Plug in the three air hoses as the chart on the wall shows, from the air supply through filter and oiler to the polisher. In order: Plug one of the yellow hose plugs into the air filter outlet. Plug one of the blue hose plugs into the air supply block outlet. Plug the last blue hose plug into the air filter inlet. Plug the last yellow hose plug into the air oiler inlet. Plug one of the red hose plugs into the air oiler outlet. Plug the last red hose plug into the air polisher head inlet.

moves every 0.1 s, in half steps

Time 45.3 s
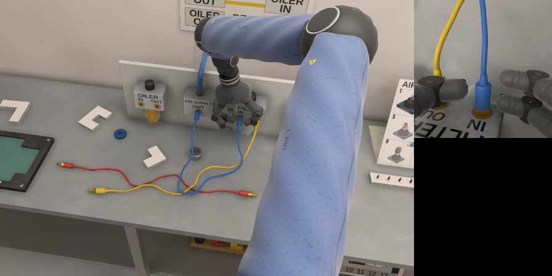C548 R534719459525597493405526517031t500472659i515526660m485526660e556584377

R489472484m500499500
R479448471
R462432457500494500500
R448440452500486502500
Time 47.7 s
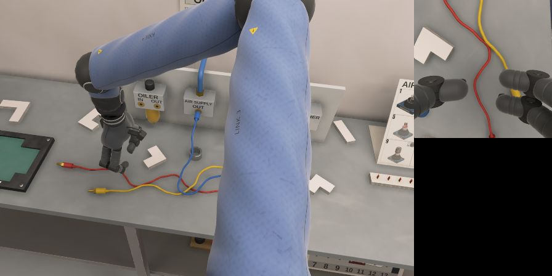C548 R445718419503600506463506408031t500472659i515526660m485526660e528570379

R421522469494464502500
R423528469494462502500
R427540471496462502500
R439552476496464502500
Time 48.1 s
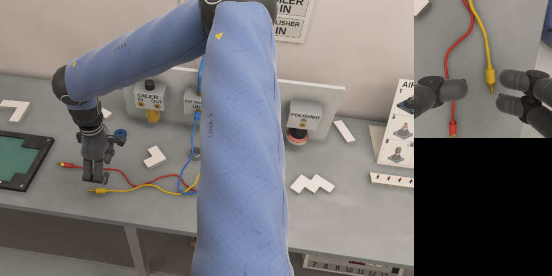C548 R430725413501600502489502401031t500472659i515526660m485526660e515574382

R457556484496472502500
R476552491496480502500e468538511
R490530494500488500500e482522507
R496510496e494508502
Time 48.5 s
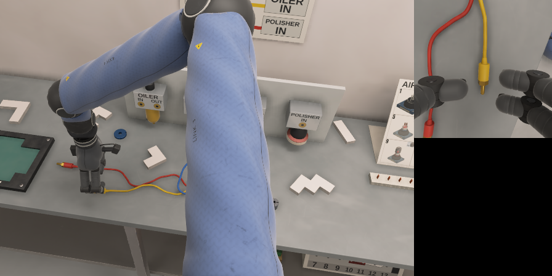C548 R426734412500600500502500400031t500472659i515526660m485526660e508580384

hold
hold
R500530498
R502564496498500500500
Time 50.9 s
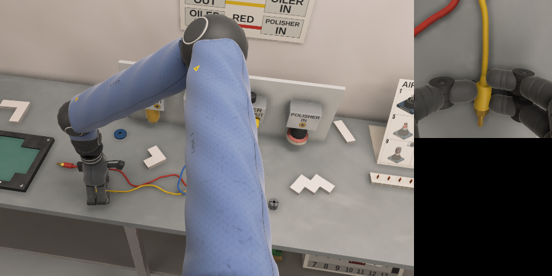C548 R426752411500600499502499400008t500483657i515512659m485516659e507595387

Rt500519489m500483492
Rt500520488i500484491m500482491
R498494498i500483490
R498474498t500521487m500481490
R500452500500506500500i500482490
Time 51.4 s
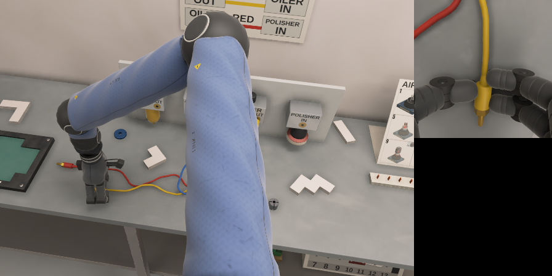C548 R426749411500600500502500400008t500484657i515512659m485517660e507594387

R502440504500518500500
R504442506500530500500
R506442512500538500500e524478495
R507442514500540500500
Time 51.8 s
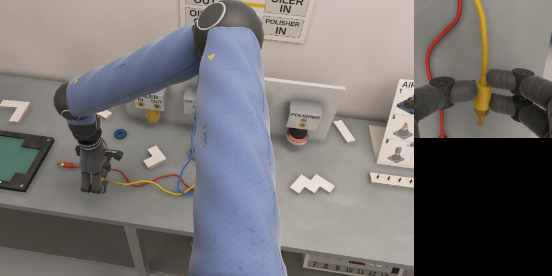C548 R427737413499600500479500402008t500484657i515512659m485517660e512588386

R509442516500540500500
R509444516498538500500
R511444518498538500500
R511446520500538500500
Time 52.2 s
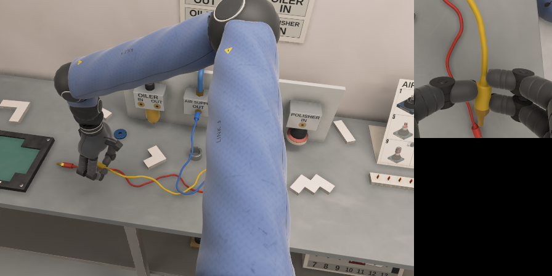C548 R430725417499600500453499412008t500484657i515512659m485517660e518584385

R515448523500538498500e516484495
R515450527500540498500e512484496
R517452531500540500500e516490495
R519458533498538500500e518498497
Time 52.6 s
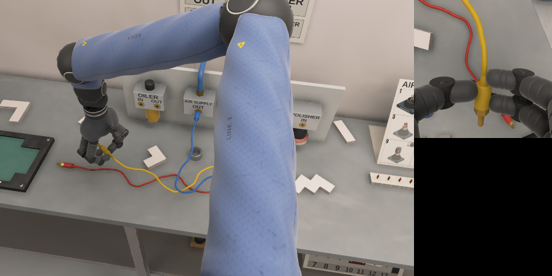C548 R434716424499600500430500429008t500484657i515512659m485517660e523580383

R523462537498538500500e516498497
R526468541500540498500e512502500
R526478543500540498500e510510502
R526486545500538500500
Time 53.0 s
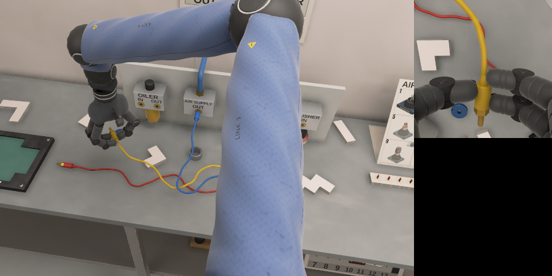C548 R439710433500600499412499452008t500484657i515512659m485517660e527580383

R526494547500538500500
R526500549500538500500
R524510549500538498500
R520518549502538498500
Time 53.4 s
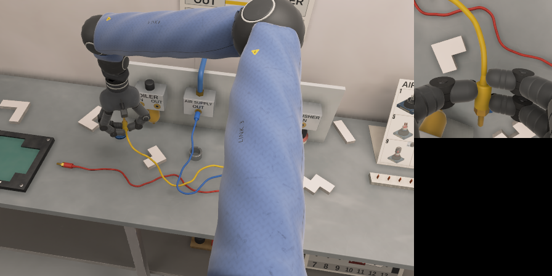C548 R445711443500600499403499478008t500484657i515512659m485517660e528585384

R514524547502540500500
R512526546500540500500e482540511
R508526546500538500500
R506524546502534498500
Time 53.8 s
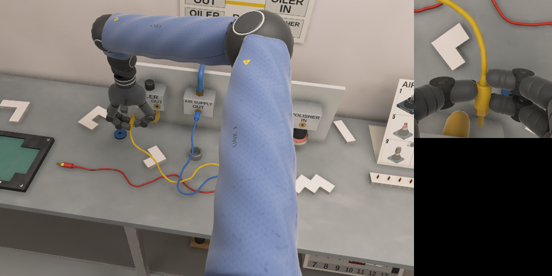C548 R447717454499600498400499506008t500484657i515512659m485517660e526592386

R506516548502524498500
R506506548
R501500530502502500500
R498498510
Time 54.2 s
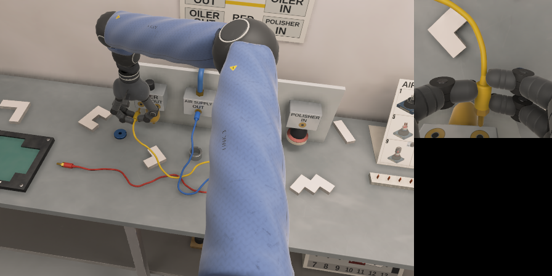C548 R449719462500600499401500514008t500484657i515512659m485517660e521597387

hold
hold
hold
R498498506
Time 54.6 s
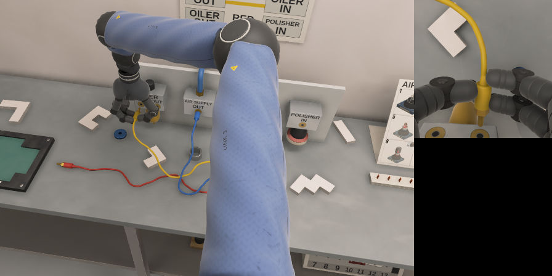C548 R449719462500600499401500513008t500484657i515512659m485517660e521597387

R499498516500502500500
R501496518
R501496514
R500496512
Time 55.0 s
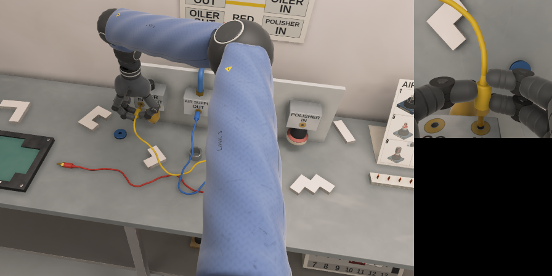C548 R449719466499600499401499514008t500484657i515512659m485517660e519598387

R500498512
R498498508
R498498502
hold
hold
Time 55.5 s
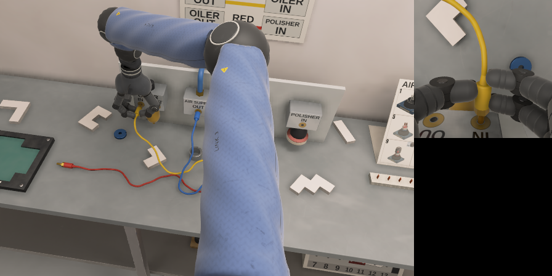C548 R449719468499600499401500514008t500484658i515512659m485516660e517598387

hold
R500496506
R501496514
R501498518
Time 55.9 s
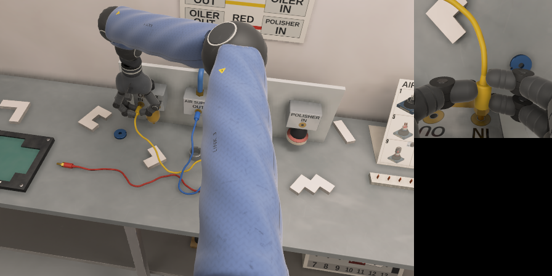C548 R449719469499600499401499514008t500484658i515512659m485516660e516599388

R501498520
R501498518
R503496520
R503496518500500500500
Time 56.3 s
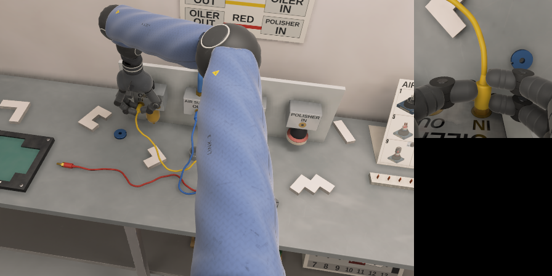C548 R450719472499600499401500514008t500484658i515512659m485516660e513600388

hold
R500496502
R498496494e494498500
R498496494
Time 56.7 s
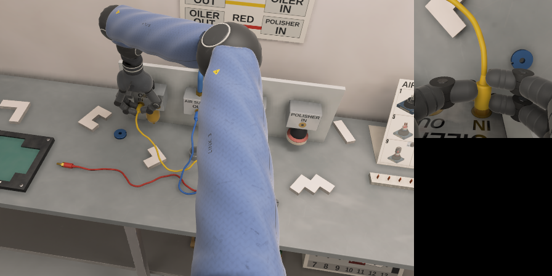C548 R450719472499600499401500514008t500484658i515512659m485516660e514599388

R498496494
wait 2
Rt500519488i500484491m500482491
Rt500508495i500496496m500493495
R498498496t500494500i500509500m500505499
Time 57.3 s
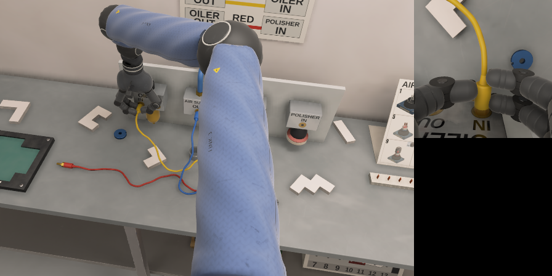C548 R450719472499600499401500514009t500483658i515513660m485517660e514599388

Rt500489501i500514500m500509500
Rt500488502i500515501m500510501
Rt500492501i500509501m500507501
Rt500498500i500503500m500503500
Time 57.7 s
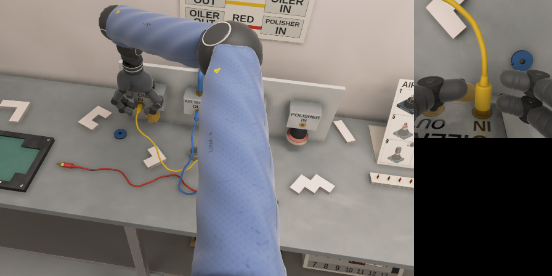C548 R450719471499600499401499514033t500472659i515527660m485527660e514599388

hold
Ri500499500m500499500
hold
hold
R498496498
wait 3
R495472482
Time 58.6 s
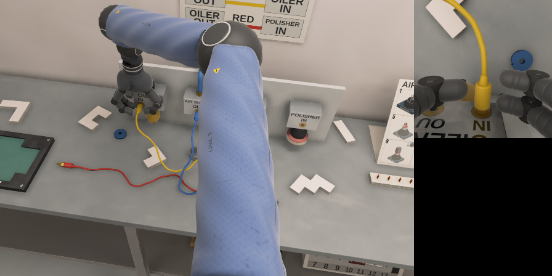C548 R450719471499600499401499514031t500472658i515526660m485526660e514599388

R491448466500498500500
R482432453500492500500
R474442449500484500500
R458466456500474500500
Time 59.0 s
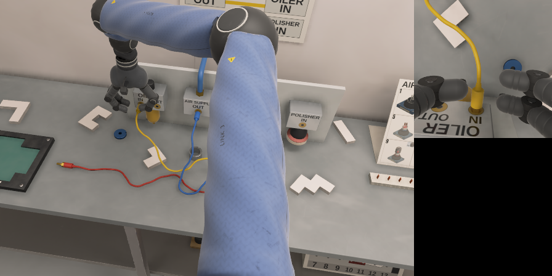C548 R447708463499600500400499508031t500472658i515526660m485526660e519590386

R449492464498466498500e462482497
R443508470498462498500
R443512472500460498500
R445514470500460500500
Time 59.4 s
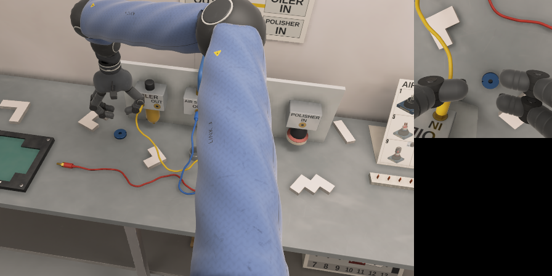C548 R436709457500600499402500482031t500472658i515526660m485526660e512586385

R447512470500462500500
R447512472500462500500
R445514472500462500500
R445514472500462500500
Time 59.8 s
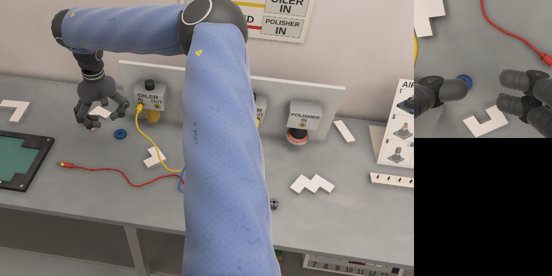C548 R425712451501600499411500455031t500472658i515526660m485526660e504586385

R445514472500462500500
R447514472502462500500
R447514472502462500500e454500496
R447516472500462500500e452500494
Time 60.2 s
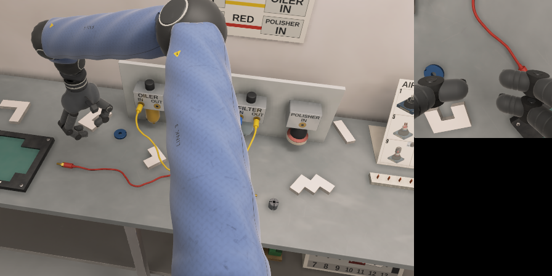C548 R414715446501600500426501432031t500472658i515526660m485526660e496585384

R447516472500462500500e454508496
R449522474500462500500e466530501
R449524474500462502500e468536503
R453530476500462502500e466534501
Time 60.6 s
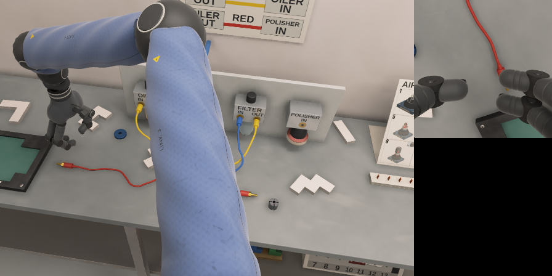C548 R403720440501600500448500415031t500472658i515526660m485526660e487589384

R457534476502462500500e470544503
R461540478502462500500e470546503
R467542481500462500500e474550503
R477544487500470500500e484556505
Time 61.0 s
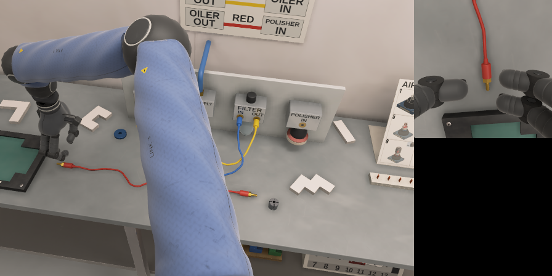C548 R395729436500600500474500403031t500472658i515526660m485526660e481596384

R488542492502478500500
R496526494
R500508496
hold
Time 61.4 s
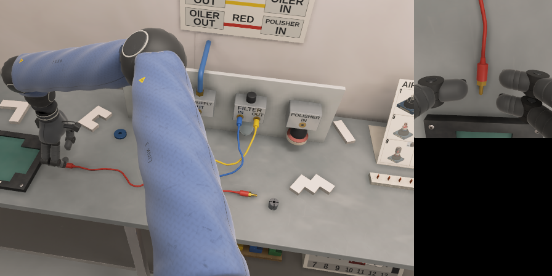C548 R394735436500600500484500401031t500472658i515526660m485526660e480602385

hold
hold
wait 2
R502498498
hold
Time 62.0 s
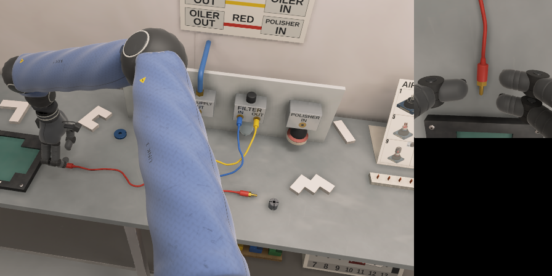C548 R394735436500600501483501401031t500472658i515526660m485526660e480602385

hold
hold
R500532498498498500500e504552506
R500564498e500576508
R502576498e490574502
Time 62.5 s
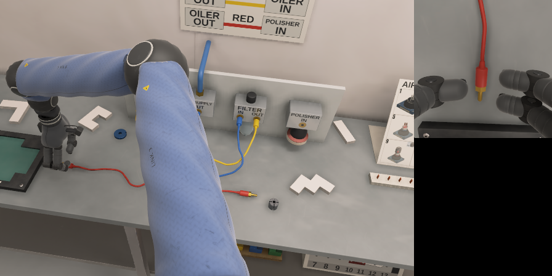C548 R394742435500600499484499401031t500472658i515526660m485526660e481610386

R500558498t500504500i500496500m500497500
R500542494t500505498i500496498m500496498
R500528496t500502500i500497500m500497500e498538498
R500512498t500504498i500496498m500495498e500530500
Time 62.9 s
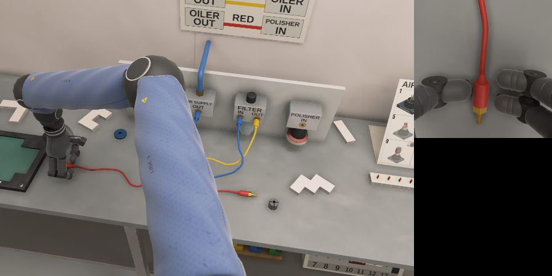C548 R394752435500600499484500401024t500476657i515523659m485523659e479618386

Rt500510495i500491496m500491496
Rt500502500i500498500m500498500
Rt500509497i500492498m500492498
R500498498t500513494i500488496m500487495
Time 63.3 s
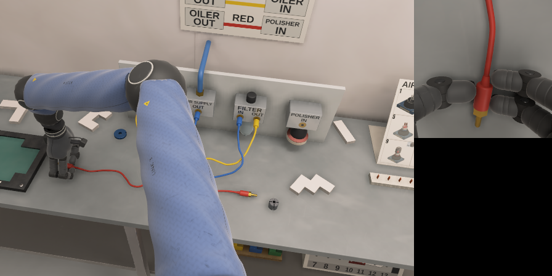C548 R394752435500600499484500401013t500482656i515517658m485518658e480620386

Rt500516490i500486493m500485492
Rt500518490i500485493m500483492
Ri500485493
hold
